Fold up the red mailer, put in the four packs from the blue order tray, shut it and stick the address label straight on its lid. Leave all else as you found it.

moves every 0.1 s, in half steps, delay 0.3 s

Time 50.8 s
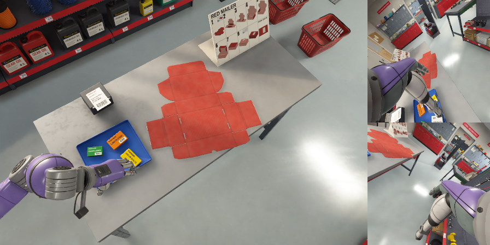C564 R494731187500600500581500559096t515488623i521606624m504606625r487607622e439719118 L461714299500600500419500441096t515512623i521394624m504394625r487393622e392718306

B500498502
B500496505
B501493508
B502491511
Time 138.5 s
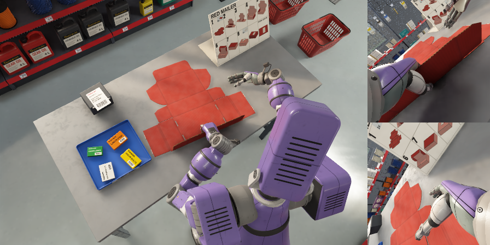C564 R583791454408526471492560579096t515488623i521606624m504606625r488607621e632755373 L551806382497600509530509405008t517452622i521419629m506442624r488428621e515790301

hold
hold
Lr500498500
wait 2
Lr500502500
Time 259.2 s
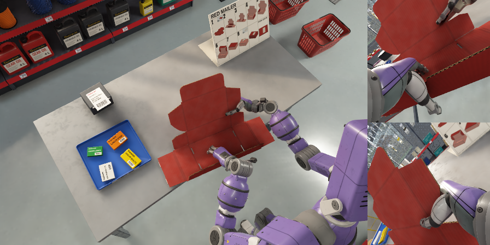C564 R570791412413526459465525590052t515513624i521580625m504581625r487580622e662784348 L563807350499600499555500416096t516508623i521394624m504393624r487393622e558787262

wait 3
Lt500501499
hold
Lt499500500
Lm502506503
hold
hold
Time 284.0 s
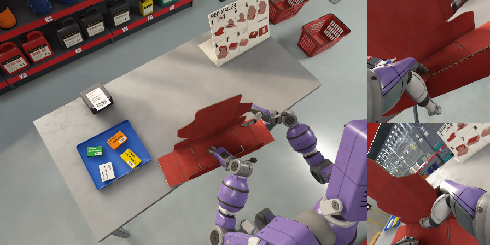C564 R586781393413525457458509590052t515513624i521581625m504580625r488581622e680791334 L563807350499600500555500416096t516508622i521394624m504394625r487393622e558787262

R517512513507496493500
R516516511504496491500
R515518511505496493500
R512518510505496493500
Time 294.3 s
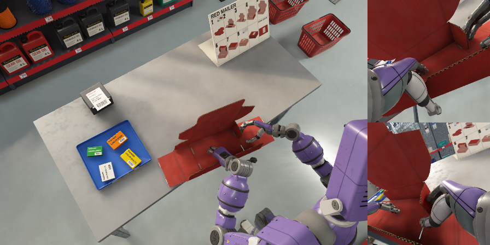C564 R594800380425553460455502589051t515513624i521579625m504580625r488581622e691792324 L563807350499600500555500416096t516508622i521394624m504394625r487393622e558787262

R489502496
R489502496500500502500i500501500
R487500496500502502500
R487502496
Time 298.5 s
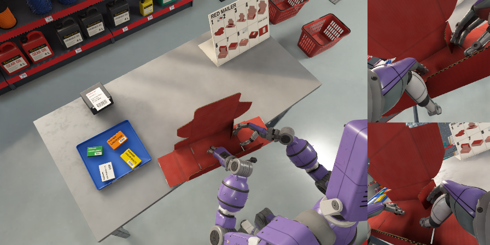C564 R587801377423553464457500590052t515513624i521580625m504580625r488581622e685794321 L563807350499600500555500416096t516508622i521394624m504394625r487393622e558787262

Ri501500501
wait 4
Ri500501499
hold
hold
hold
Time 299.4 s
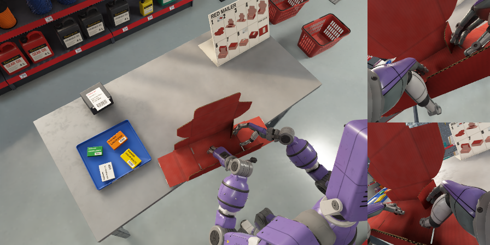C564 R587801377423553464457500590052t515513624i521580626m504580625r488581622e685794321 L563807350499600500555500416096t516508622i521394624m504394625r487393622e558787262

hold
hold
R505502505
R512500508
R523500512 Lm502505502
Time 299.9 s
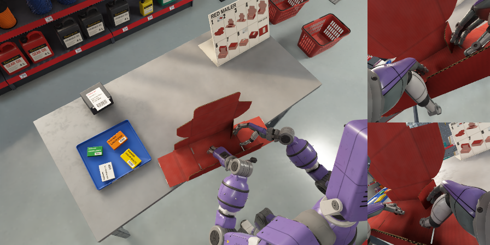C564 R587801377423553464457500590052t515513624i521581625m504580625r488581622e685794321 L563807350499600500555500416096t516508622i521394624m504394625r487393622e558787262

R530500516
R532500516498500500500
R532500516i500499500
R531500514i500499500
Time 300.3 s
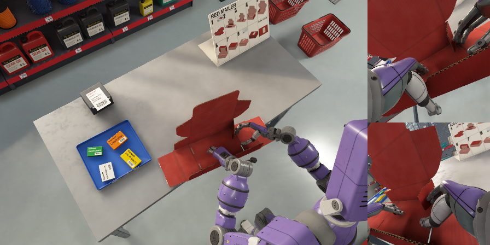C564 R589800378423553464457500590052t515513624i521581625m504580625r488581622e688794321 L563807350499600500555500416096t516508622i521394624m504394625r487393622e558787262

R531500514
R533500514500502500500
R535500511
R535500509502502502500
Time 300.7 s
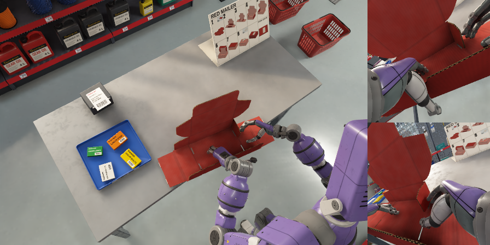C564 R596800381423553464457500590052t515513624i521580625m504580625r488581622e693792323 L563807350499600500555500416096t516508622i521394624m504394625r487393622e558787262

R532500508502502502500
R532500506
R533502504500502500500
R535500501502504500500
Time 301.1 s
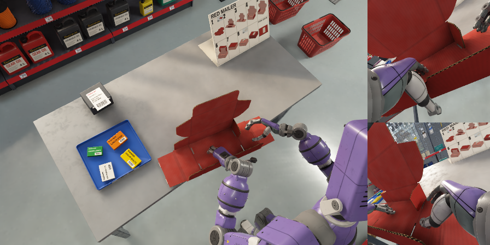C564 R604800383423553465458500591052t515513624i521580625m504580625r488581622e698790322 L563807350499600500555500416096t516508622i521394624m504394625r487393622e558787262

R533500493502504500500
R532500486502504502500e518496466
R529502480502504502500
R524502475502504502500
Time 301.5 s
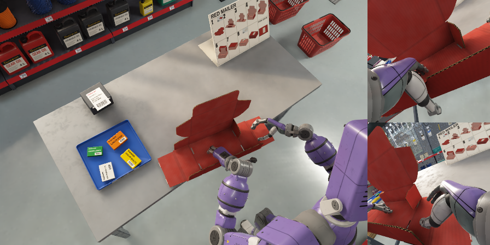C564 R611799384422553467460498592052t515513624i521580625m504580625r488581622e704789319 L563807350499600500555500416096t516508622i521394624m504394625r487393622e558787262

R517500474502504500500
R510500469502504500500
R502500469502504502500
R491502473
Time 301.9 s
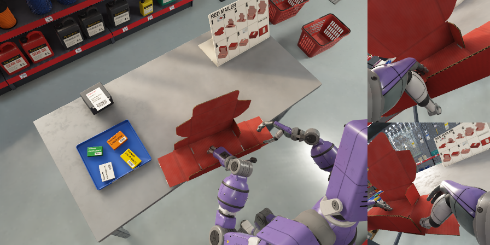C564 R617799380420553471463496593052t515513624i521580625m504580625r488581622e708788312 L563807350499600500555500416096t516508622i521394624m504393625r487393622e558787262

R481504477500502500500
R474504483
R471502485 Lm502506502
R474500491
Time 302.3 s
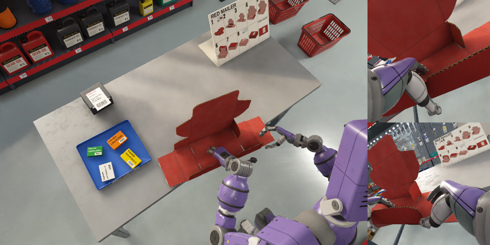C564 R618799373419553474466494594052t515513624i521580625m504580625r488581622e709787304 L563807350499600500555500416096t516508622i521394624m504393625r487393622e558787262

R480502492
R489502496
hold
hold
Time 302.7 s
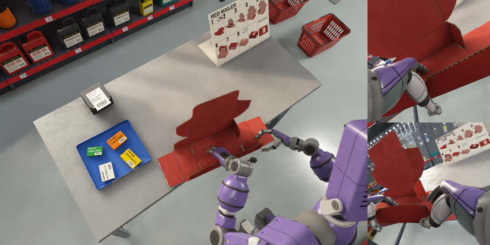C564 R613799370419553474467494594052t515513624i521580625m504580625r488581622e706789301 L563807350499600500555500416096t516508622i521394624m504394625r487393622e558787262

hold
Lt499500500
hold
L503524495493502493500
L505526495497502496500
L505526495498502498500
L505526495498502498500
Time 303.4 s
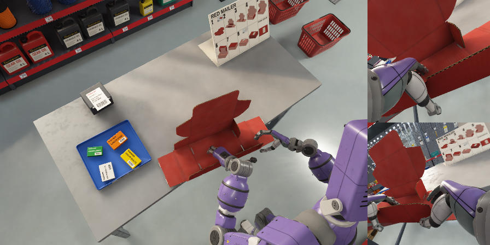C564 R612799369419553474466494594052t515513624i521580625m504580625r488581622e705789301 L563807350499600500555500416096t515508622i521394624m504394625r487393622e558787262

L503524495500502498500
L503524495500502498500
L504522497t501500500
hold
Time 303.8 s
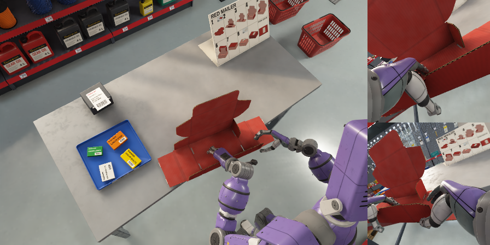C564 R612800369419553474466494594052t515513624i521580625m504580625r488581622e705789301 L563808350496600504554505416096t515508622i521394624m504393625r487393622e559788260

hold
L504520499
L504522499m502507502
hold
L504522497
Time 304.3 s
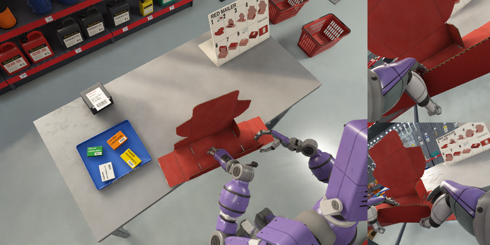C564 R612799369419553474466494594052t515513624i521580625m504580625r488581622e705789301 L563808350494600508554509416096t516508622i521394624m504393625r487393622e559788257

Lm502507503
hold
Lm502508503
Lt499502501
Lt499503501
Lt499503500
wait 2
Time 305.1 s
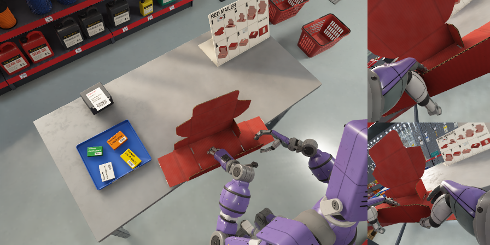C564 R612800369419553474466494594052t515513624i521580625m504580625r488581622e705789301 L564808350494600508554510416096t515510623i521394624m504393625r487393622e559789257

L504524497m502509503
L505522495t500501500
L506522491m502509502
L506522491
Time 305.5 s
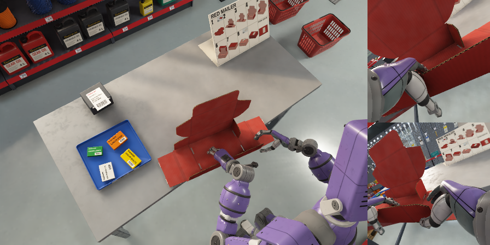C564 R612800369419553474466494594052t515513624i521580625m504580625r488581622e705789301 L564808350494600508554510416096t515512623i521394624m504393625r487393622e559789257

L506520489t500499500m502512502
L508520488m501514503
L508520488m501516503
L506520491m501518503
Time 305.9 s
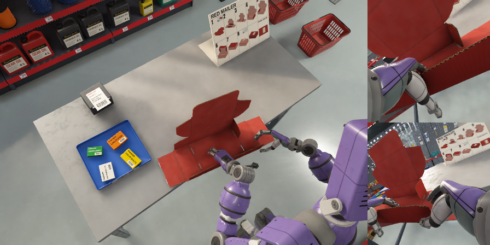C564 R612800369419553474466494594052t515513624i521580625m504580625r488581622e705789301 L564809349494600508554510416096t515513623i521394624m504389624r487393622e559789256

L505520493m501521503
Lm500522503
Li500502500m500524503
Lm500525503
Lm500526503
R498500500 L505522493m500526503
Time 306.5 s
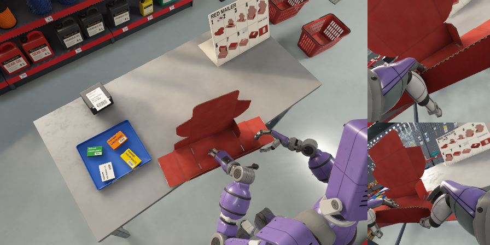C564 R612800369419553474466494594052t515513624i521580625m504580625r488581622e705789301 L564809348494600508554510416096t515512623i521393624m505386624r487393622e559789255

Lm500526503
L506522491491500494500i500498499m500526502
L506524491i500497499m500527503
hold
Li500496498
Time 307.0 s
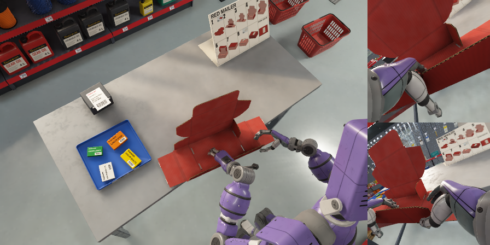C564 R612800369419553474466494594052t515513624i521580625m504580625r488581622e705790301 L564809348494599508553510416096t515512623i521397625m504390624r487393622e559789255

Lm500526502
hold
Li500495498m500527502
hold
Lm501527503
Li501497499m501528503
Li500499500
hold
Lm500528502
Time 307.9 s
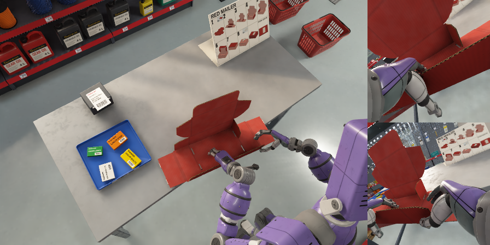C564 R612800369419553474466494594052t515513624i521580625m504580625r488581622e705790301 L564809348494599509553511416096t515512623i521395624m504392625r487393622e559789255

L506524491
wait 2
Lm500529502
hold
Lm500529501
L504524491
Lt501498500
R498502502 Lt501497500
R497502505 Lt501497500
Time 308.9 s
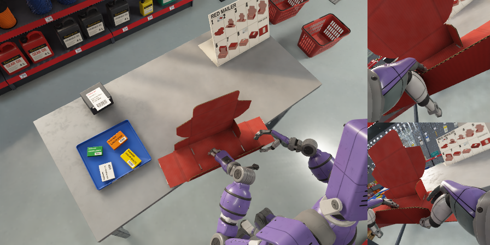C564 R612800369419553474466494594052t515513624i521580625m504580625r488581622e705790301 L564808348494599509553511416096t515512623i521394624m504393625r487393622e559789255

R495502507 Lt500497501
R494502509502500502500
R494502511
R494500511 Lm501526502
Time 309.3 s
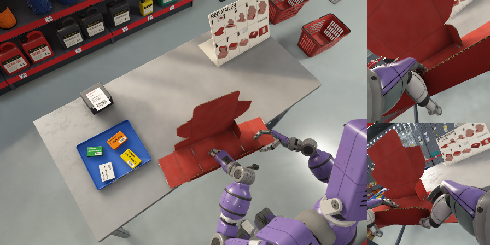C564 R611800370419553474466494594052t515513624i521580625m504580625r488581622e704790301 L564808348494599509553511416096t516509623i521394624m504395625r487393622e559789255

R494500511t499500500
R494500511
R494500511
R494500511 Lt499501500
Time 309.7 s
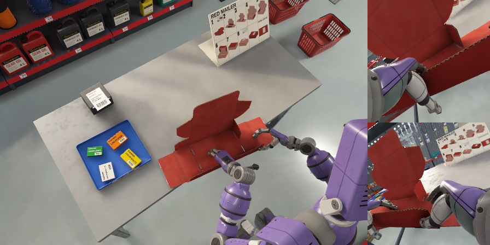C564 R610800372419552475466493594052t516513624i521580625m504580625r488581622e703790303 L564808348494599509553511416096t516507624i521394624m504395625r487393622e559789255

R494500511t499502500 Lt499501499m500525502
R494502511 Lt499503500
R492500512 Lt500504500
R492500512t500503500 Lt500504500
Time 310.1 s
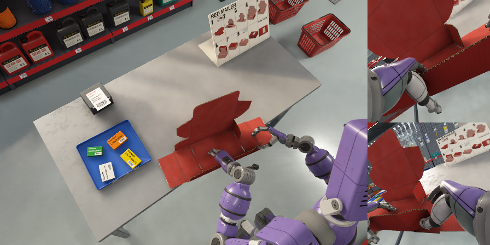C564 R609800374419552475466493594053t515512624i521580625m504580625r488581622e702791305 L564808348494599509553511416096t516507624i521394624m504395625r487393622e559789255

R492500510
R490500510t500504500 Lm500524502
R489500508
R489500508
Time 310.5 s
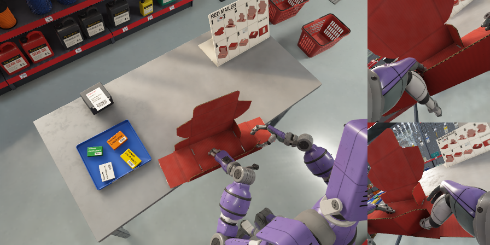C564 R608800376419553475466493594053t514512624i521580625m504580625r488581622e701791308 L564808348494599509553511416096t515512623i521394624m504395625r487393622e559789255

R489502508t501504500
R489502508 L505524493
R489502508
R489500506 Lm500523502
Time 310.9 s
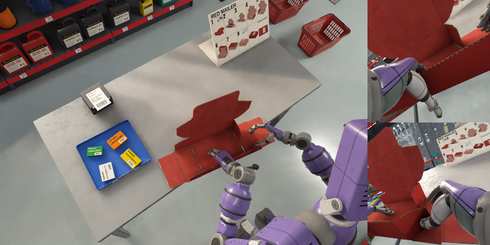C564 R606800378419553475466493594052t514513624i521580625m504580625r488581622e699792310 L564808348494599509553511416096t515512623i521394624m504394625r487393622e559789255

R489500506
R487500507
R487500505
R487500505 Lm500522502
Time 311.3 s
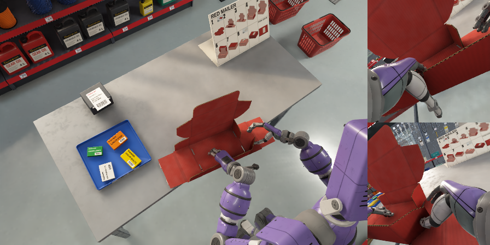C564 R604800379419552475466493594051t515514625i521580625m504580625r488581622e697793311 L564808348494599509553511416096t515512623i521394624m504395626r487393622e559789255

R487500505
R487500505t501501499
R487502505
R488502502 Lm500521502
